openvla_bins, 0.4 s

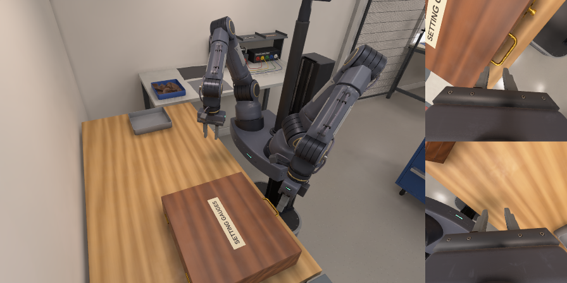R -7 -26 1081, -2 80 60, -97 -17 19, 37. L 233 211 824, -22 83 51, 58 -31 75, 30. Base. Camera 772, 2 -80 -60

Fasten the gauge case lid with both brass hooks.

160 150 98 127 149 143 74 133 138 120 138 95 94 69 128 128 128
